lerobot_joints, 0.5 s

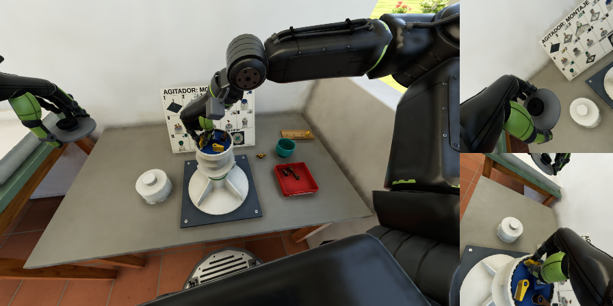R joints 121 37 -104 118 99 -49 24, 402 -18 286, 0 0 -100, 53 85 0, 0, tips 15 38 125, 16 56 126, 7 44 64, -10 42 57, -22 42 52. L joints 119 67 -87 117 90 -83 42, 435 258 360, 0 -1 -100, -98 17 0, 80, tips 15 -3 125, 20 -99 126, 4 -97 125, -12 -94 121, -28 -95 107. Torso joints 329. Camera 97 -18 581, 62 -16 -77, -25 -97 0
{"right_j1.pos": 120.6, "right_j2.pos": 37.1, "right_j3.pos": -103.9, "right_j4.pos": 117.7, "right_j5.pos": 99.1, "right_j6.pos": -49.1, "right_j7.pos": 24.4, "right_grip.pos": 0, "right_thumb_x.pos": 14.6, "right_thumb_y.pos": 37.8, "right_thumb_z.pos": 124.5, "right_index_x.pos": 16.0, "right_index_y.pos": 55.9, "right_index_z.pos": 125.8, "right_middle_x.pos": 6.8, "right_middle_y.pos": 44.4, "right_middle_z.pos": 64.2, "right_ring_x.pos": -10.1, "right_ring_y.pos": 42.0, "right_ring_z.pos": 56.7, "right_little_x.pos": -22.0, "right_little_y.pos": 41.8, "right_little_z.pos": 51.6, "left_j1.pos": 119.3, "left_j2.pos": 66.9, "left_j3.pos": -87.2, "left_j4.pos": 117.3, "left_j5.pos": 89.7, "left_j6.pos": -83.1, "left_j7.pos": 42.3, "left_grip.pos": 83, "left_thumb_x.pos": 15.2, "left_thumb_y.pos": -2.7, "left_thumb_z.pos": 124.5, "left_index_x.pos": 20.1, "left_index_y.pos": -98.7, "left_index_z.pos": 126.4, "left_middle_x.pos": 3.8, "left_middle_y.pos": -96.7, "left_middle_z.pos": 125.4, "left_ring_x.pos": -12.4, "left_ring_y.pos": -93.7, "left_ring_z.pos": 121.5, "left_little_x.pos": -28.1, "left_little_y.pos": -94.9, "left_little_z.pos": 107.1, "t1.pos": 329.0}

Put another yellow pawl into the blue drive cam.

{"right_j1.pos": 119.7, "right_j2.pos": 37.2, "right_j3.pos": -104.6, "right_j4.pos": 118.5, "right_j5.pos": 97.3, "right_j6.pos": -48.2, "right_j7.pos": 25.4, "right_grip.pos": 0, "right_thumb_x.pos": 16.0, "right_thumb_y.pos": 50.3, "right_thumb_z.pos": 120.5, "right_index_x.pos": 17.9, "right_index_y.pos": 43.4, "right_index_z.pos": 121.7, "right_middle_x.pos": 6.8, "right_middle_y.pos": 44.8, "right_middle_z.pos": 63.6, "right_ring_x.pos": -10.1, "right_ring_y.pos": 42.5, "right_ring_z.pos": 56.2, "right_little_x.pos": -21.6, "right_little_y.pos": 41.7, "right_little_z.pos": 50.9, "left_j1.pos": 119.3, "left_j2.pos": 66.9, "left_j3.pos": -87.1, "left_j4.pos": 117.3, "left_j5.pos": 89.7, "left_j6.pos": -83.1, "left_j7.pos": 42.3, "left_grip.pos": 68, "left_thumb_x.pos": 15.2, "left_thumb_y.pos": -23.8, "left_thumb_z.pos": 123.7, "left_index_x.pos": 19.1, "left_index_y.pos": -89.7, "left_index_z.pos": 128.4, "left_middle_x.pos": 5.8, "left_middle_y.pos": -85.7, "left_middle_z.pos": 125.4, "left_ring_x.pos": -12.4, "left_ring_y.pos": -93.5, "left_ring_z.pos": 121.5, "left_little_x.pos": -28.1, "left_little_y.pos": -95.8, "left_little_z.pos": 107.2, "t1.pos": 329.0}
